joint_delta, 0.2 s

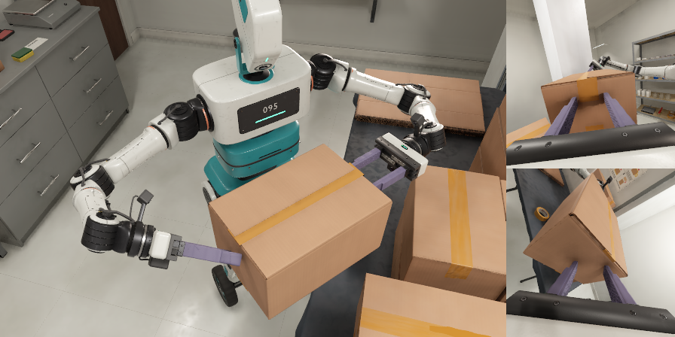R joints 87 70 -60 76 -45 78 -107, 545 -318 503, 39 81 -44, 69 6 72, 63. L joints 68 49 -55 97 -33 46 -63, 508 34 507, 10 -99 0, -99 -10 0, 64. Torso joints 402. Base. Camera 1006 -458 1248, -64 29 -71, 46 88 -6

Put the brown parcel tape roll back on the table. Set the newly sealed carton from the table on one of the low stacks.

R496492500512512494503501 L504491491511489477508499 B503500509
